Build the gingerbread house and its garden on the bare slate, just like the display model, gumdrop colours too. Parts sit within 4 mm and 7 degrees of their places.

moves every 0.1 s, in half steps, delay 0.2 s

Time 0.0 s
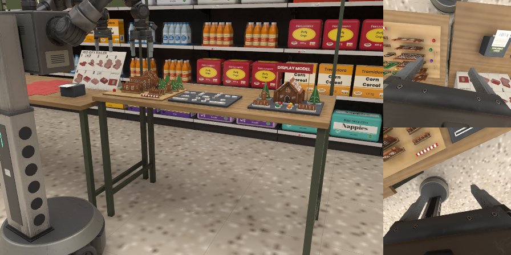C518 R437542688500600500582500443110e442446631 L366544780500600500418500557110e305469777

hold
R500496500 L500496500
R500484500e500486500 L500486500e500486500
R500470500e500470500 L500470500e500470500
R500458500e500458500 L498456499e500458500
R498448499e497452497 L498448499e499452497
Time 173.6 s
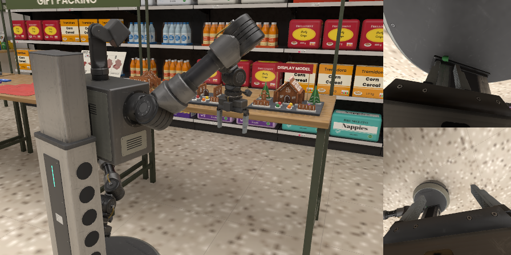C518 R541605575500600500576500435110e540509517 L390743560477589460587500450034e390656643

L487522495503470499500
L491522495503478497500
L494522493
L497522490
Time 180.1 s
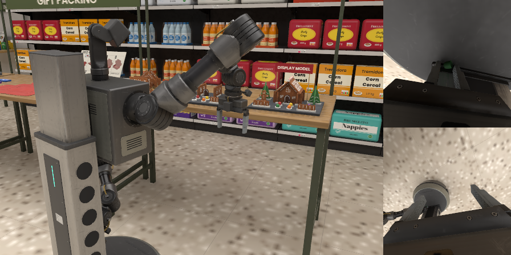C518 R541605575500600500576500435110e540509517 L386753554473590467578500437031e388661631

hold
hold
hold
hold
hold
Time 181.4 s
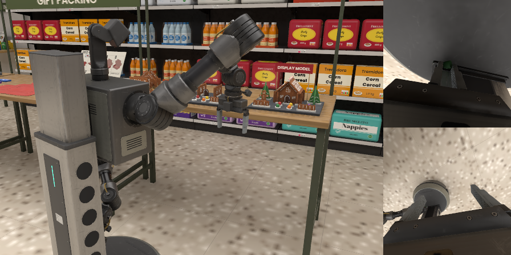C518 R541605575500600500576500435110e540509517 L386750555474590467578500437021e388660634

L497440584500480500500
L486442591500476500500
L475446595500474500500
L471450596499474502500
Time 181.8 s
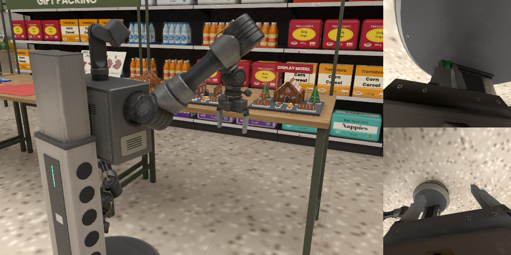C518 R541605575500600500576500435110e540509517 L387740568478591464584500446021e383655649

L466454598499474502500
L462456597498474499500e404424575
L460458596498474499500
L461460594500474500500
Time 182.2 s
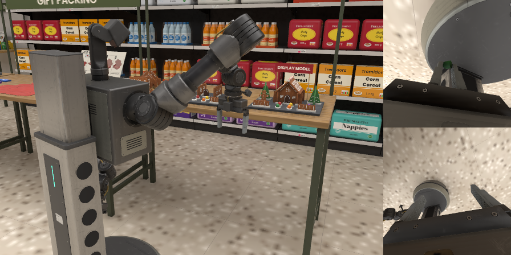C518 R541605575500600500576500435110e540509517 L382729588484591461593500463021e366643668

L460460596500474500500
L461460594500474500500
L460458596500474500500
L460458598500474500500
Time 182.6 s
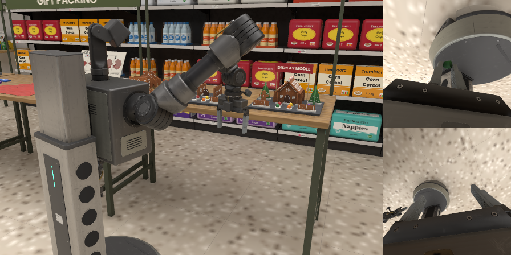C518 R541605575500600500576500435110e540509517 L374720608492591458598500480021e345625680

L460458598498474499500
L460460596498474499500
L462460597499474502500
L465460596499474502500
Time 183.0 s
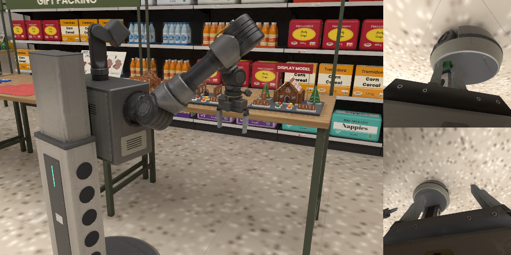C518 R541605575500600500576500435110e540509517 L365712628500590457600499499021e326606682

L465460594500474500500
L465458594500474500500
L463458593500474500500
L461458594500476500500
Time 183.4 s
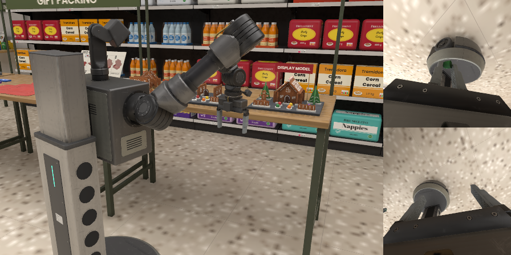C518 R541605575500600500576500435110e540509517 L358703648508590458598500518021e314592679

L461458594500476500500
L462460592500476500500
L468466582499478502500
L474472571499482502500
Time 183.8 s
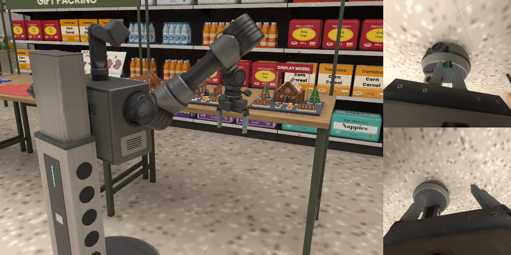C518 R541605575500600500576500435110e540509517 L350694668516590460593499536021e306582675

L484482549500488500500
L490488528500492500500
L496494511
hold
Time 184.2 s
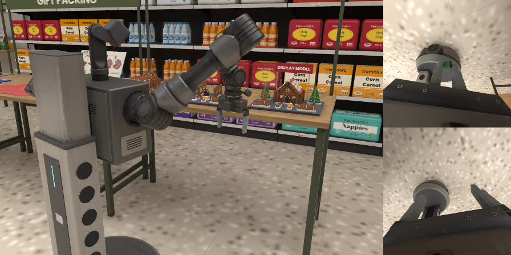C518 R541605575500600500576500435110e540509517 L344688683521590462588500548021e305580674

hold
hold
L500498500
R500494500e500494500 L500494500e502490501
R500486500e500486500 L500486500e501482503
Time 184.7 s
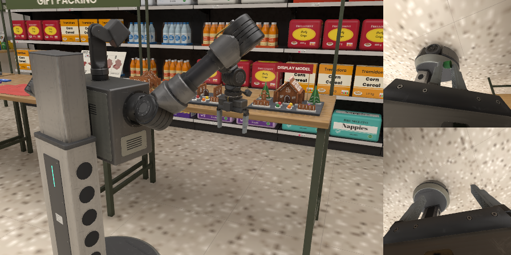C518 R541605575500600500576500435110e540509517 L344687684521590462587500549021e305580674

R500478500e502478501 L500478500e502476501
R500472500e502472501 L499474497e500472500
R500466500e500464500 L498466499e500466500
R500460500e500460500 L500460500e500460500
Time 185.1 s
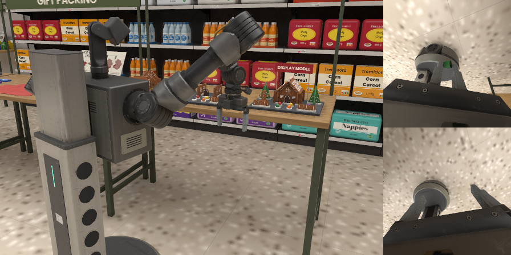C518 R541602575500600500576500435110e540506517 L344684684521590462587500549021e305577674

R501454498e498456499 L500452500e498456499
R501448498e497452497 L500446500e497452497
R500448500e496452499 L500448500e497452497
R500450500e498454499 L500452500e498454499
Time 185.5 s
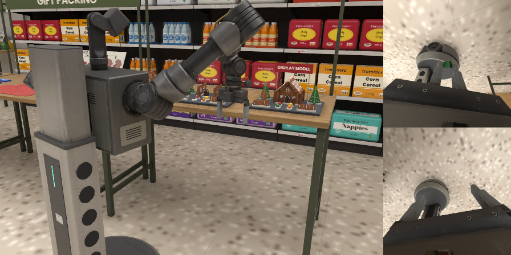C518 R541594575500600500576500435110e540498517 L344676684521590462587500549021e305568674

R500456500e500456500 L500456500e500456500
R500458500e500456500 L500458500e500458500
R500460500e499458502 L500458500e500458500
R500460500e500460500 L500460500e500458500
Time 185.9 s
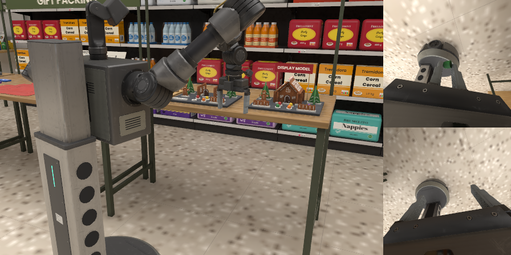C518 R541583575500600500576500435110e540488517 L344666684521590462587500549021e304559674

R500462500e502462501 L500462500e500460500
R500458500e500458500 L500458500e500458500
R500458500e500458500 L500458500e500458500
R500458500e500458500 L500458500e500458500
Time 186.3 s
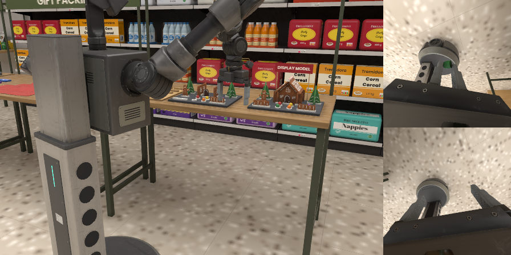C518 R541575575500600500576500435110e540480517 L344657684521590462587500549021e304550674

R498460499e502458501 L500460500e500460500
R500458500e500456500 L500456500e500458500
R500456500e500456500 L500456500e500456500
R501452498e499456497 L500452500e498454499
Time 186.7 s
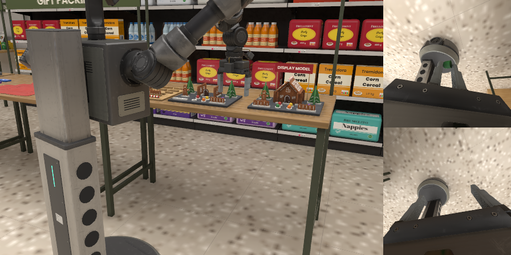C518 R541566575500600500576500435110e540471517 L344649684521590462587500549021e304542674

R501456498e501456498 L501456498e498456499
R500458500e500456500 L501458498e500456500
R500460500e501458503 L500460500e502458501
R500456500e500458500 L501456503e500456500
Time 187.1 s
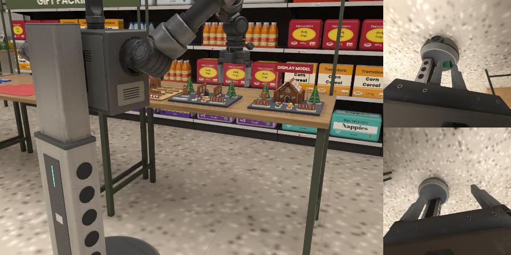C518 R541557575500600500576500435110e539462517 L344639684521590462587500549021e304532673

R500456500e500456500 L498456499e498456499
R500456500e500456500 L500456500e500456500
R501458498e500458500 L498456499e500458500
R500458500e500458500 L502458501e500458500
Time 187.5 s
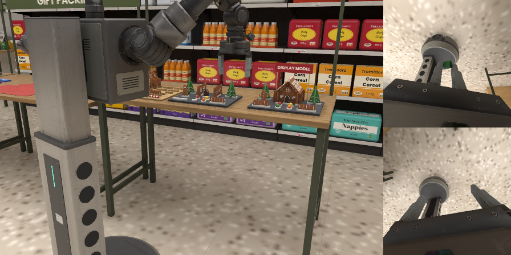C518 R541548575500600500576500435110e539453517 L344630684521590462587500549021e304523674

R500458500e500458500 L501458498e500458500
R500458500e502458501 L500458500e500458500
R500454500e500456500 L500454500e500456500
R500456500e500456500 L500456500e500456500
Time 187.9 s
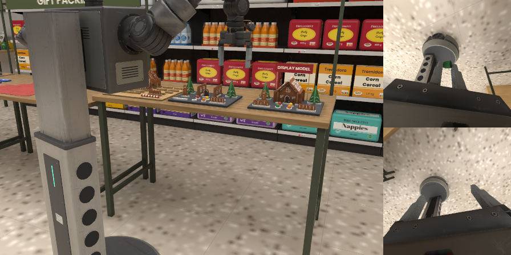C518 R541539575500600500576500435110e540444517 L344622684521590462587500549021e304515674

R500456500e500456500 L500456500e500456500
R500458500e500456500 L498458499e500456500
R500456500e500456500 L500456500e500456500
R500458500e500458500 L502458501e500456500
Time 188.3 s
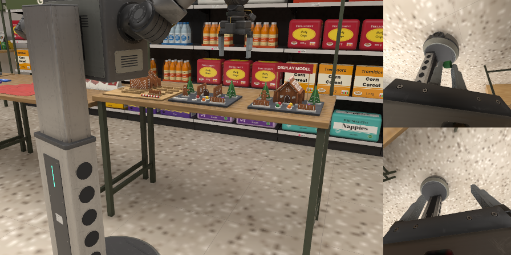C518 R541530575500600500576500435110e540435517 L344612684521590462587500549021e304506674

R500458500e500458500 L500458500e500458500
R501460498e500458500 L500458500e500458500
R501458498e500458500 L498458499e500458500
R500460500e502458501 L502460501e502458501
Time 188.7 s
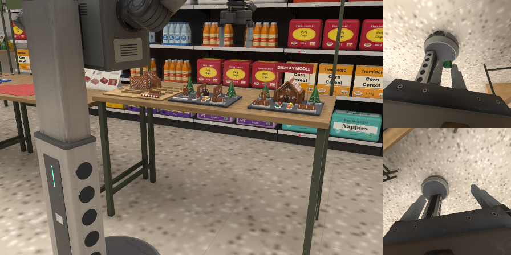C518 R541521575500600500576500435110e540426517 L344604684521590462587500549021e304497674

R500464500e505460504 L502466501e503460503
R500474500e505468504 L500474500e505466504
R500480500e502478501 L500480500e502476501
R500488500e500488500 L500486500e498486499
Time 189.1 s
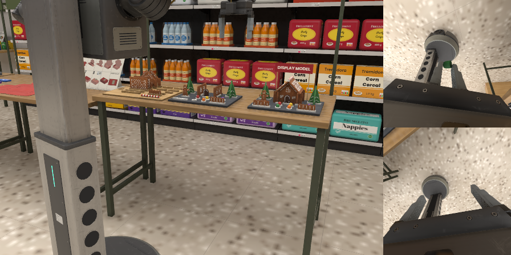C518 R541513575500600500576500435110e540418517 L344596684521590462587500549021e305488674

L501492498
hold
hold
hold
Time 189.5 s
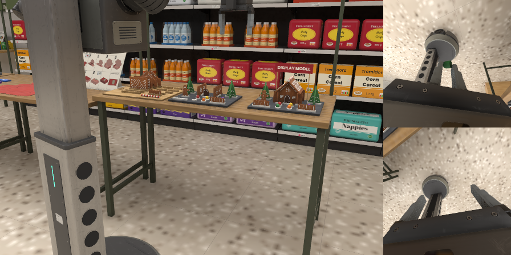C518 R541511575500600500576500435110e540415518 L344593684521590462587500549021e305485674

B503500500
B510500500
B521500500
B533500500
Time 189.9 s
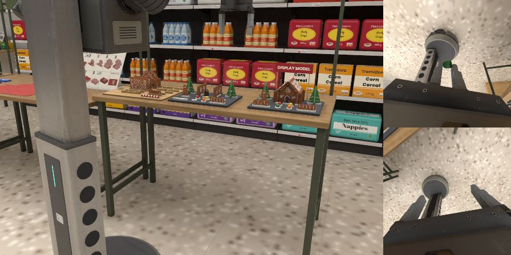C518 R542510576500600500576500435110e541415518 L344593685521590462587500549021e305485675

B543500499
B551500499
B557500500
B562500500
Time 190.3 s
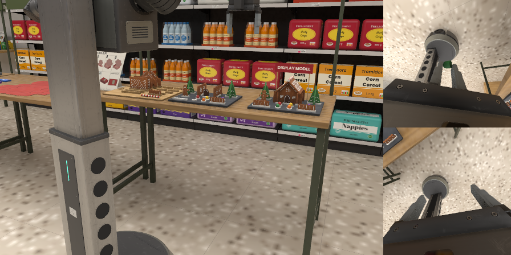C518 R552511588500600500576500435110e549415528 L355593697521590462587500549021e314485685

R499498497 B565500499
B565500499
B563500500
B560500500
